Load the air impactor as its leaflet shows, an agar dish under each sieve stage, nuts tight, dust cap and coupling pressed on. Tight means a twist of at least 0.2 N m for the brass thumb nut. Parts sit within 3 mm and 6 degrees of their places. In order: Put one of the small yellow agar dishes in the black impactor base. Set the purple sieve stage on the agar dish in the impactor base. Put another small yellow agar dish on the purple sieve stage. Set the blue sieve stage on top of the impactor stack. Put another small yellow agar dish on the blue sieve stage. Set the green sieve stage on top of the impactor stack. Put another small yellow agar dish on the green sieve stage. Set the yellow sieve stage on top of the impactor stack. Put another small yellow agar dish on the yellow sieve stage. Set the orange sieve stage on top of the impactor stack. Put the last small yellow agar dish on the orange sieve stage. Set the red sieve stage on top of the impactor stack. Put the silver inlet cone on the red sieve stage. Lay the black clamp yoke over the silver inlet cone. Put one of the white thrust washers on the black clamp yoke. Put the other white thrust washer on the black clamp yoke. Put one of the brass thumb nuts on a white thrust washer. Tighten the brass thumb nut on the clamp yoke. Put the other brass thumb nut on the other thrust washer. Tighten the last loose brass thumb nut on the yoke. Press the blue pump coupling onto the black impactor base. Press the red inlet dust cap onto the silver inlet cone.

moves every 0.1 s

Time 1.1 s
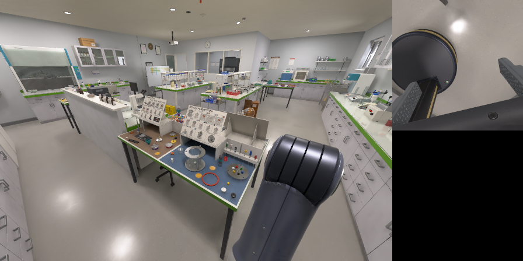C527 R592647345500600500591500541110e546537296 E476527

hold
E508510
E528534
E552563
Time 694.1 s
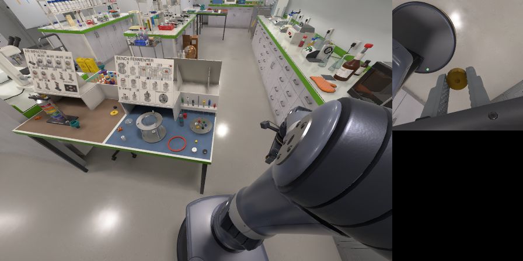C549 R578624321500600500557500582026e535523264 E494549

B503544442
B502539448
B502534454
B502530459
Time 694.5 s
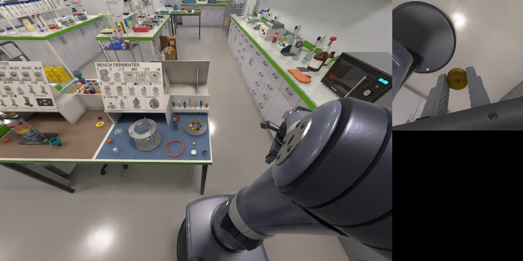C549 R578624321500600500557500582026e534523264 E494549

B502527465
B501522472
B501516478
B500511485
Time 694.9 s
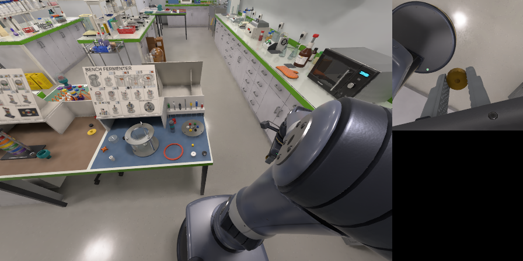C549 R578624321500600500557500582026e533523264 E494549

B500505492
hold
hold
hold
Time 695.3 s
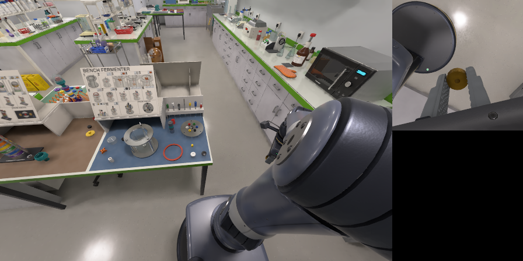C549 R578624321500600500557500582026e533523264 E494549

hold
hold
B500502500
B501507500
B501512500
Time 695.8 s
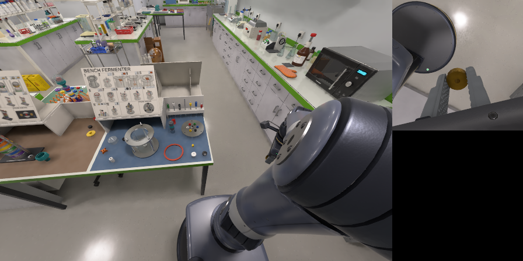C549 R578624321500600500557500582026e533523264 E494549

B501517500
B502522500
B502526500
B502530500
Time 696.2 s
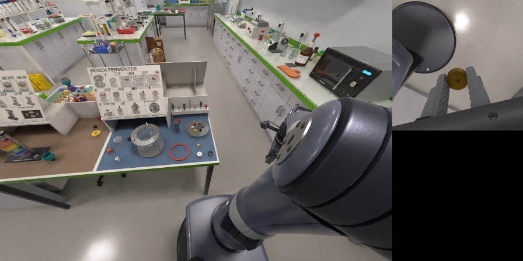C549 R578624321500600500557500582026e534523264 E494549

B503535500
B504540500
B504544500
B504548500
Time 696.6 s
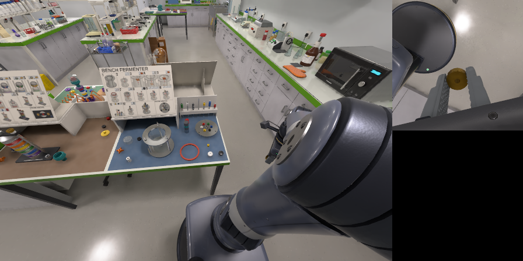C549 R578624321500600500557500582026e535523264 E494549

B504551500
B504555500
B505558500
B505561500
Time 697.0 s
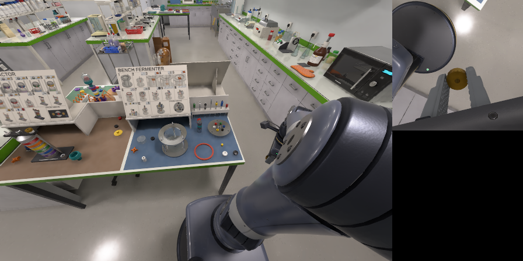C549 R578624321500600500557500582026e536523264 E494549

B505564500
B506566500
B506568500
B506570500
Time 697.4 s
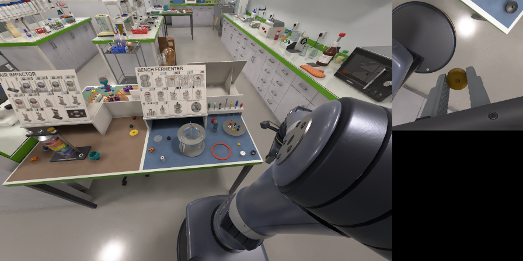C549 R578624321500600500557500582026e537523264 E494549

B506572501
B506572501
B506574500
B506574500
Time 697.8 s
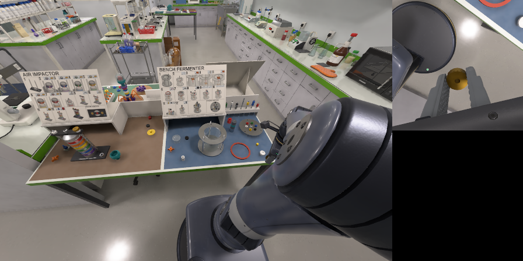C549 R578624321500600500557500582026e537523264 E494549

B506575500
B506574500
B506574500
B506573500
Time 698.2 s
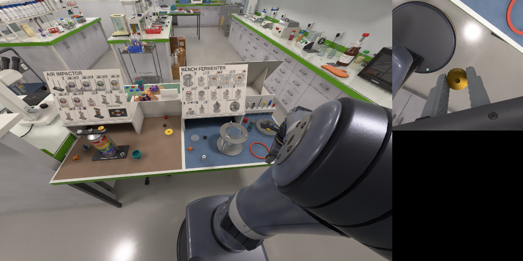C549 R578624321500600500557500582026e537523264 E494549

B506573500
B506571500
B506570500
B506568500
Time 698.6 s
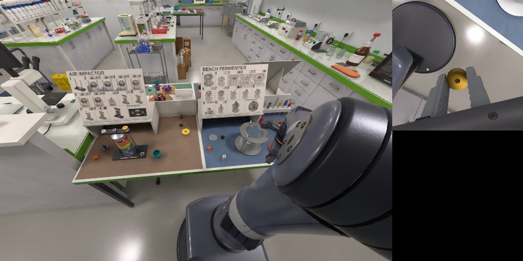C549 R578624321500600500557500582026e537523264 E494549

B505564500
B505561500
B505560500
B505557500
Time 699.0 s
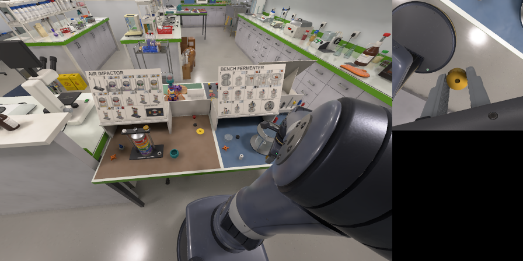C549 R578624321500600500557500582026e533523264 E494549

B504553500
B504549501
B504546501
B504541500
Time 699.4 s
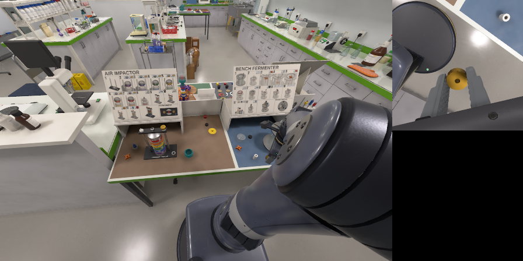C549 R579624321500600500557500582026e536523264 E494549

B503536500
B502532500
B502529500
B502523500
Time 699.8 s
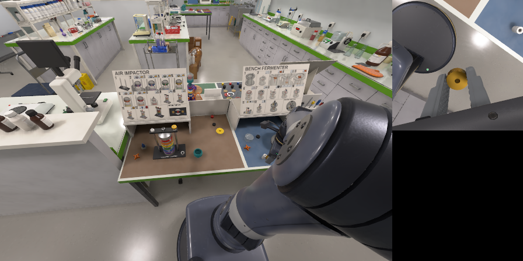C549 R578624321500600500557500582026e534523264 E494549

B502519500
B501514500
B501509500
hold
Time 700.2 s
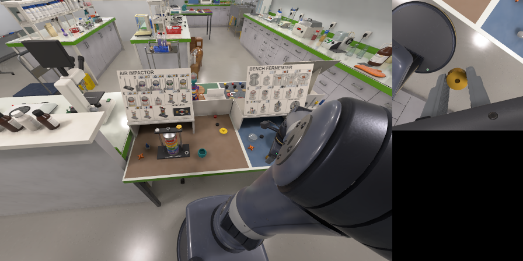C549 R578624321500600500557500582026e533523264 E494549

hold
hold
hold
hold
R488499504500496500500
